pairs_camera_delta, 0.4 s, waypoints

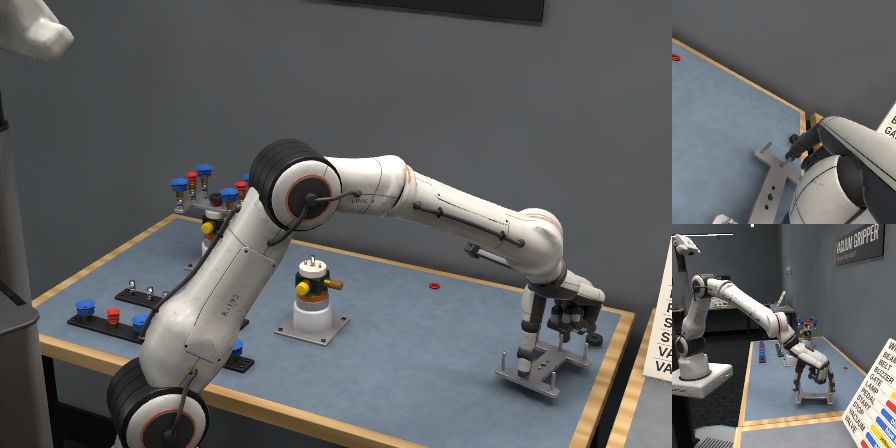R 365 215 1636, -1 91 41, 65 -30 70, 86, tips 22 -7 177, 22 137 178, 9 64 89, -14 60 80, -31 59 73. Camera 917, 1 -91 -41

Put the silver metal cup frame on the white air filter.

position x=-1 y=-4 z=-1 rotation rx=+0.0 ry=+0.0 rz=+0.1 grip=-15 thumb thumb_x=+0 thumb_y=+8 thumb_z=+1 index index_x=+0 index_y=-8 index_z=+1 middle middle_x=+0 middle_y=+0 middle_z=+0 ring ring_x=+0 ring_y=+0 ring_z=-1 little little_x=+1 little_y=+0 little_z=+0
